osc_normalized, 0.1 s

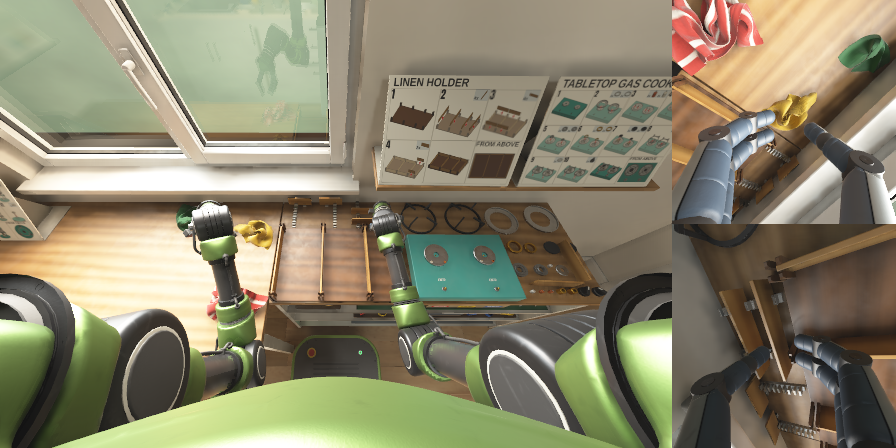R 612 -166 887, 34 2 -94, -93 16 -33, 27, tips 0 -24 146, 12 20 146, -12 20 147. L 475 363 1042, 20 16 -97, 75 61 26, 32, tips 0 31 146, 12 -18 147, -12 -18 146. Base. Head 0 58. Camera 102 0 1678, 53 0 -85, 0 -100 0

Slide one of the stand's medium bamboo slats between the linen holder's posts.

[0.044, -0.011, -0.023, -0.020, 0.022, 0.044, 0.58, 0.000, 0.000, 0.000, 0.000, 0.000, 0.000, 0.000, 0.000, 0.000, 0.000, 0.000, 0.000, 0.000, 0.000, 0.000, 0.50, 0.000, 0.000, 0.000, 0.000, 0.000, 0.000, 0.000, 0.000, 0.000, 0.000, 0.000, 0.000, 0.000, 0.000]
